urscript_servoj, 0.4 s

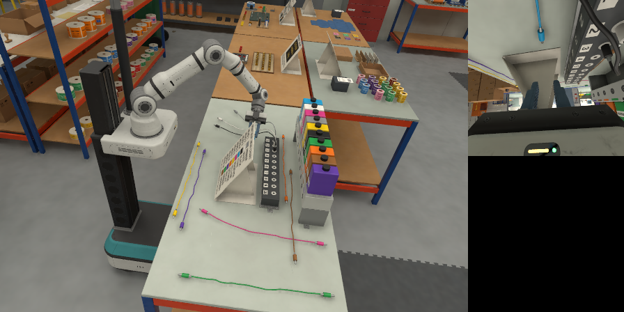R joints -26 52 87 -43 77 -36, 595 98 135, -5 -77 -64, 100 -7 0, 28. Torso joints 604. Base. Camera 599 -1275 1066, -5 78 -62, 99 12 7
servoj([-0.4571, 0.9022, 1.5224, -0.7507, 1.3379, -0.6242])
rq_move(191)
set_torso([0.604])
set_base([0.000, 0.000, 0.0000])

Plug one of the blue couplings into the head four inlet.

servoj([-0.4758, 1.0547, 1.4723, -0.8047, 1.3455, -0.5289])
set_base([0.000, 0.000, -0.0001])
